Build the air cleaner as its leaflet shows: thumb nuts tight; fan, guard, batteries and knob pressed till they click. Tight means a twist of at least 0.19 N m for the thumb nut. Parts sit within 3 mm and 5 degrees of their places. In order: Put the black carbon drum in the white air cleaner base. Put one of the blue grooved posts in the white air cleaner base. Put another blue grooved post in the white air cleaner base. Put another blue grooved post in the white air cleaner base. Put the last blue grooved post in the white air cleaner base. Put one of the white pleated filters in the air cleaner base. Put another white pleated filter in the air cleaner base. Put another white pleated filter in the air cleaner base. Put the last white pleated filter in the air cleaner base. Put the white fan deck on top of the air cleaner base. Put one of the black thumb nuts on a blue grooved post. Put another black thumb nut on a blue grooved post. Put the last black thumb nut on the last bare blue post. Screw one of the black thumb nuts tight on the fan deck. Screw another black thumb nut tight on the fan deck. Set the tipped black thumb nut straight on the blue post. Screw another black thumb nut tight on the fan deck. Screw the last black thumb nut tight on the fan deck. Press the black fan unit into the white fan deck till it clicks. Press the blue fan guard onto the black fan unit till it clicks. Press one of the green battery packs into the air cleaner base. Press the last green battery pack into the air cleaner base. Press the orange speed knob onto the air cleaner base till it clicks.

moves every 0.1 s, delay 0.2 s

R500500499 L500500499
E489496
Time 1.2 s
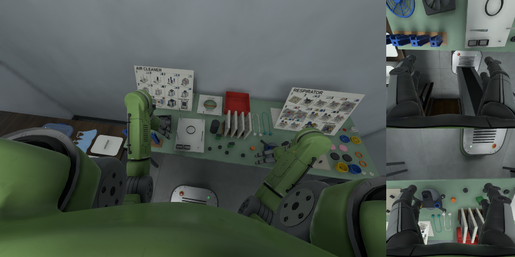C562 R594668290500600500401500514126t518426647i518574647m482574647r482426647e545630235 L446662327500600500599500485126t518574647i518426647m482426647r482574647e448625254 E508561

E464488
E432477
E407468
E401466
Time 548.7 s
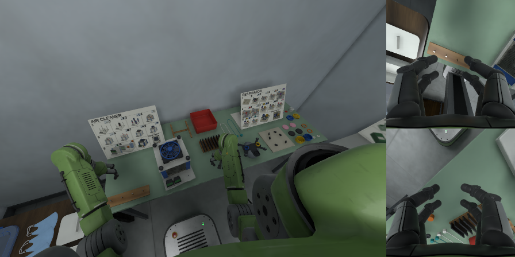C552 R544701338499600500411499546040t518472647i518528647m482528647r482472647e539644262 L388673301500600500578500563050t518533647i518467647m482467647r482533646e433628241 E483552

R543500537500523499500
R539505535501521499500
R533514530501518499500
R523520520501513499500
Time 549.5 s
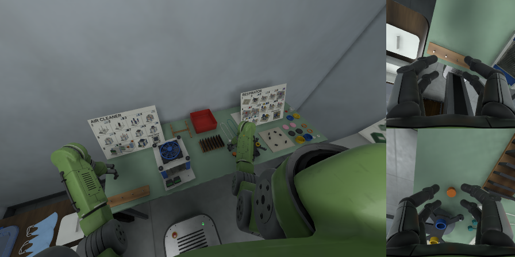C552 R568710358499600499439500579040t518472647i518528647m482528647r482472647e547641284 L388673301500600500578500563050t518533647i518467647m482467647r482533646e433628240 E483552

hold
R500500499
hold
hold
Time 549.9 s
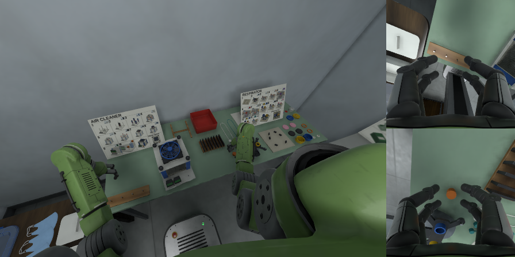C552 R568712359500600500439500579040t518472647i518528647m482528647r482472647e547642284 L388673301500600500578500563050t518533647i518467647m482467647r482533646e433628240 E483552

hold
R499509499
R499519499
R499522499
R499517500
R499509499
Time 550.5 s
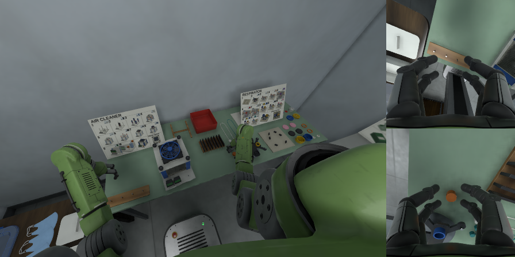C552 R568717359500600500439500579040t518472647i518528647m482528647r482472647e547642285 L388673301500600500578500563050t518533647i518467647m482467647r482533646e433628241 E483552

hold
R500499499
hold
Rt500503500i500497500m500497500r500503500
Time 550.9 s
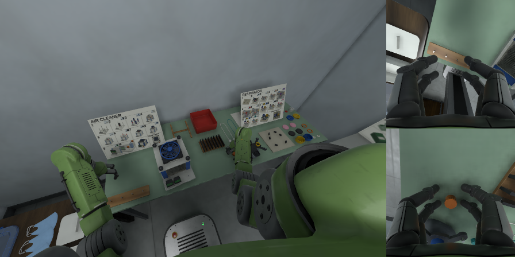C552 R567720358500600500439500579040t518472647i518528647m482528647r482472647e547642285 L388673301500600500578500563050t518533647i518467647m482467647r482533646e433628240 E483552

Rt500509500i500491500m500491500r500508500
Rt500503499i500495499m500495499r500504499
Rt500514495i500480493m500480493r500520493
Rt500504500i500496500m500496500r500504500
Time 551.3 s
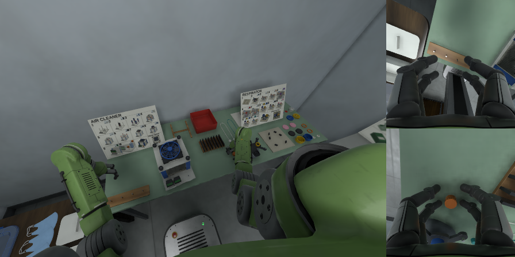C552 R567720359500600500439500579030t518477647i518523647m482523647r482476647e547642285 L388673301500600500578500563050t518533647i518467647m482467647r482533646e433628240 E483552

Rm500503502r500496502
Rt500499501i500500501m500495499r500504499
Rt500512494i500480491m500477490r500522491
Rt500524488i500465480m500463480r500537481
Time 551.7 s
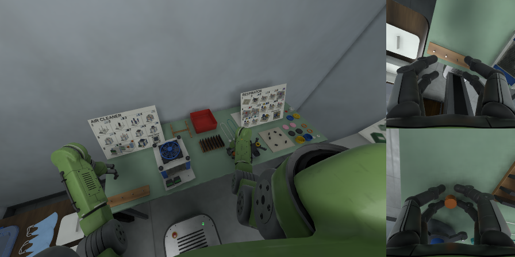C552 R567720359500600500439500579018t518482646i518516646m482520647r482479646e547642285 L388673301500600500578500563050t518533647i518467647m482467647r482533646e433628240 E483552

Rt500519491i500474485m500467483r500534483
Rt500510496i500487494m500472487r500529487
Rt500491505i500515507m500500502r500501502
hold
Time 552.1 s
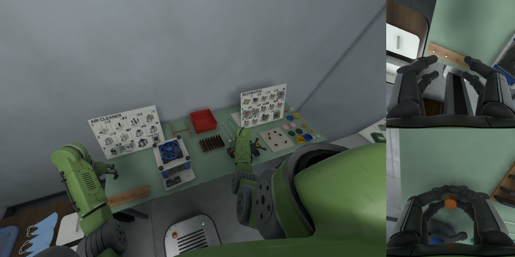C552 R567720359500600500439500579000t518492642i518502640m482517645r482482645e547642285 L388673301500600500578500563050t518533647i518467647m482467647r482533646e433628240 E483552

R500495499m500500501
R500490499m500498500r500503500
R500481499
R500475499m500497499r500504499
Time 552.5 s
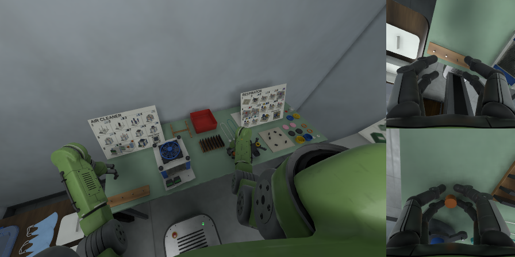C552 R567718359500600500439500579017t518483647i518516647m482520648r482480648e547642285 L388673301500600500578500563050t518533647i518467647m482467647r482533646e433628240 E483552

R500481499i500501500m500496499
R500492499m500496498r500504498
Rm500495498r500505498
hold
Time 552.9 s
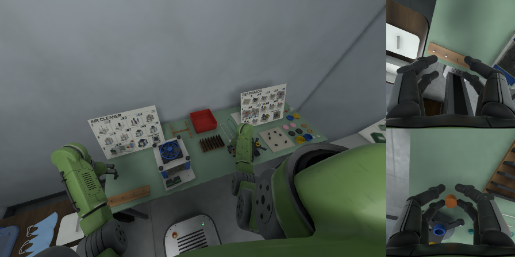C552 R567712359500600500439500579018t518483647i518517647m482519648r482481648e547642284 L388673301500600500578500563050t518533647i518467647m482467647r482533646e433628241 E483552

Rm500495498
R500496499m500494498r500505498
R500483499r500506498
R499468498m500494498
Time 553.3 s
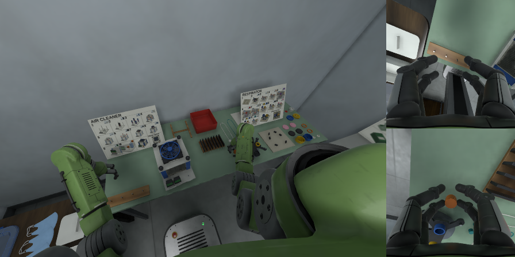C552 R567712359500600500439500579018t518483647i518517647m482519647r482481647e547642284 L388673301500600500578500563050t518533647i518467647m482467647r482533646e433628240 E483552

R494457494500495500500m500493498
R486454487499489500500
R473466476499479500500r500507498
R463484467499471500500m500493498
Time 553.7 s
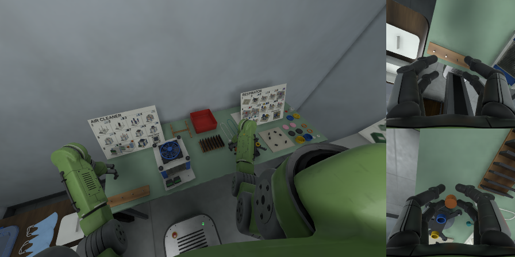C552 R566698357500600501435499576018t518483647i518517647m482519647r482481647e546640281 L388673301500600500578500563050t518533647i518467647m482467647r482533646e433628240 E483552

R456499462499466500500m500492498
R454506463499465500500r500508498
R453509464499464500500
R453510467499465500500m500492498e494499467
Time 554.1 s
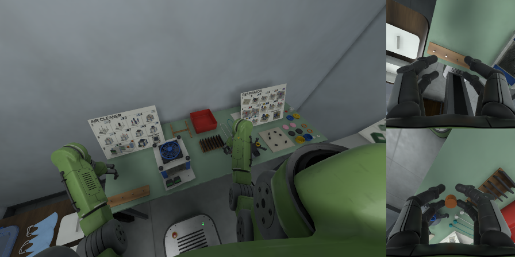C552 R548693343501600500408500539018t518483647i518517647m482519647r482481647e540642267 L388673301500600500578500563050t518533647i518467647m482467647r482533646e433628241 E483552

R451510469499465500500m500491497r500508497
R449509472499466501500r500509497
R448508475499467501500
R447509478499467501500m500490497r500509497
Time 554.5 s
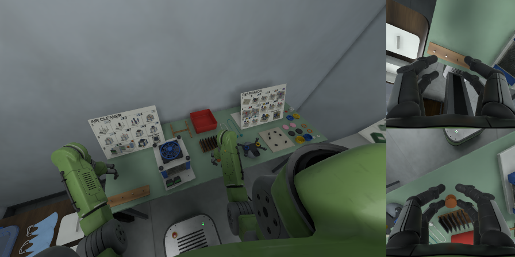C552 R528697330502600500401502490018t518483647i518517647m482519647r482481647e539642255 L388673301500600500578500563050t518533647i518467647m482467647r482533646e433628241 E483552

R446509480500468501500
R445508482500469501500
R448508484499471501500r500510497
R454510485499474502500
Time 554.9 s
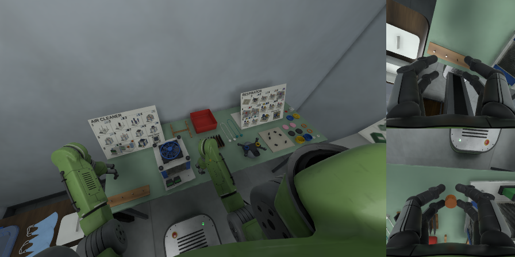C552 R505700322502600500415502447018t518483647i518517647m482519647r482481647e539642254 L388673301500600500578500563050t518533647i518467647m482467647r482533646e433628241 E483552

R469513490499482502500m500489496r500510496
R484516495500490501500
R495512498r500511496
R498506499500499501500
